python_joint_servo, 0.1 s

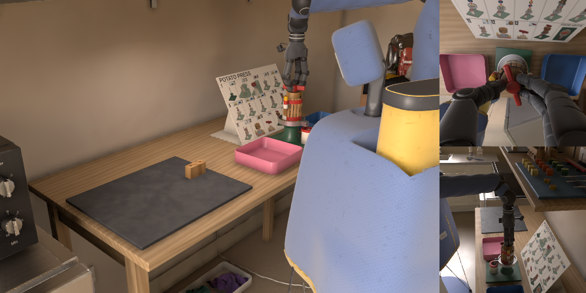R joints 155 29 -130 109 -72 49 -132, 648 -189 243, 0 0 -100, 34 -94 0, 19, tips 0 -22 176, 15 17 177, -15 22 178. Torso joints 396. Base. Camera -702 816 645, 83 -41 -37, -45 -90 0
arm.servo_j([2.697, 0.511, -2.266, 1.904, -1.264, 0.861, -2.310])
arm.gripper.move(0.019)
arm.move_thumb(0.000, -0.022, 0.176)
arm.move_index(0.015, 0.017, 0.177)
arm.move_middle(-0.015, 0.022, 0.178)
torso.move(0.396)
base.move(0.000, 0.000, 0.000)

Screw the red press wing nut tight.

arm.servo_j([2.689, 0.518, -2.250, 1.902, -1.282, 0.858, -2.185])
arm.gripper.move(0.004)
arm.move_thumb(0.000, -0.016, 0.173)
arm.move_index(0.015, 0.010, 0.175)
arm.move_middle(-0.015, 0.015, 0.176)
